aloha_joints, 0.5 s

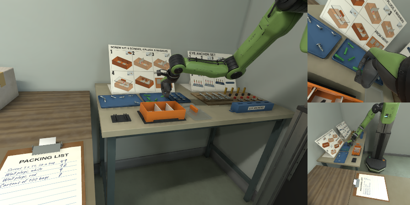R joints -4 37 100 -99 86, 370 -468 848, -9 -1 -100, 6 -100 0, 0, tips 18 36 106, 19 55 108, 6 45 62, -10 43 56. Torso joints 773. Base. Camera 608 359 1156, -20 -91 -37, -98 17 11
[-0.065, 0.652, 1.747, -1.735, 1.506, 0.00, 0.018, 0.036, 0.106, 0.019, 0.055, 0.108, 0.006, 0.045, 0.062, -0.010, 0.043, 0.056, 0.773, 0.000, 0.000, 0.000]

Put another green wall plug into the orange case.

[-0.201, 0.559, 2.017, -1.498, 1.219, 0.00, 0.018, 0.042, 0.103, 0.020, 0.049, 0.105, 0.006, 0.045, 0.063, -0.010, 0.042, 0.056, 0.773, 0.000, 0.000, -0.001]
